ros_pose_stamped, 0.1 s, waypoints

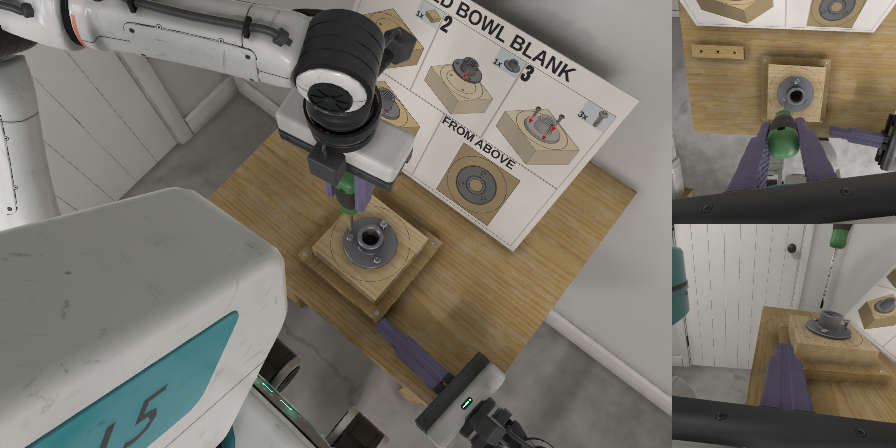R 307 -53 851, 9 98 -17, 100 -9 0, 0. L 381 77 1042, 0 0 -100, 19 -98 0, 31. Base. Camera 196 -101 1641, 23 25 -94, 65 -76 -5
right_pose: {position: {x: 0.3067, y: -0.0527, z: 0.8515}, orientation: {x: -0.565, y: -0.517, z: -0.475, w: 0.433}}
right_gripper: {position: 0.0000}
left_pose: {position: {x: 0.3810, y: 0.0772, z: 1.0416}, orientation: {x: -0.996, y: -0.095, z: -0.001, w: 0.002}}
left_gripper: {position: 0.0312}
base: {forward: 0.0000, left: 0.0000, turn_left: 0.000}

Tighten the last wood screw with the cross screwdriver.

right_pose: {position: {x: 0.3071, y: -0.0528, z: 0.8512}, orientation: {x: -0.564, y: -0.515, z: -0.477, w: 0.435}}
left_pose: {position: {x: 0.3863, y: 0.0747, z: 1.0456}, orientation: {x: -0.984, y: -0.177, z: -0.001, w: 0.002}}
left_gripper: {position: 0.0000}
